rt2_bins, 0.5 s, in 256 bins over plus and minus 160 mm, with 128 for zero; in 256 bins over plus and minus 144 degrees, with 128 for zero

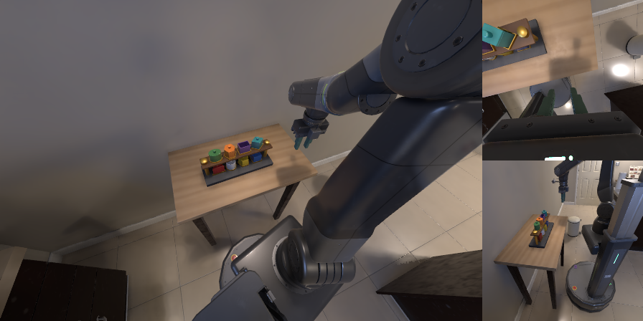R 326 279 1046, 0 0 -100, 91 -41 0, 30. Base. Head 54 52. Camera -126 62 1519, 35 50 -79, 81 -58 0

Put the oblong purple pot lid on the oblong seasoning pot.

0 128 128 128 128 128 128 185 128 128 121 128 128
